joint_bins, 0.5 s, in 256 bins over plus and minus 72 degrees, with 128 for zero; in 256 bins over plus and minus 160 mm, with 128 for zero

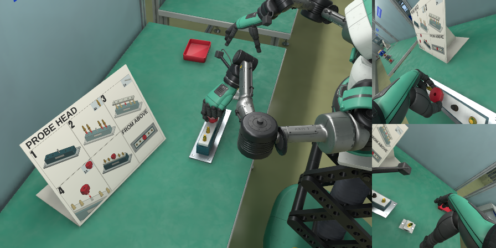R joints 90 42 -57 119 -120 104 -116, 486 -104 220, 0 0 -100, 100 0 0, 96, tips 15 -12 123, 21 106 124, 4 106 125, -13 107 122, -28 104 102. L joints 101 36 -93 109 62 -112 129, 501 149 91, 2 -1 -100, -48 -88 0, 21, tips 15 -22 124, 16 -71 126, 7 -45 63, -11 -43 56, -22 -42 51. Torso joints 220. Base. Camera 204 1074 1036, 28 -64 -71, -92 -40 0

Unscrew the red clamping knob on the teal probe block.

128 128 128 128 128 128 128 255 128 128 128 128 128 128 128 128 128 128 128 128 128 128 128 140 113 113 103 162 122 173 16 128 128 128 128 128 128 128 128 128 128 128 128 128 128 128 128 128 128 128
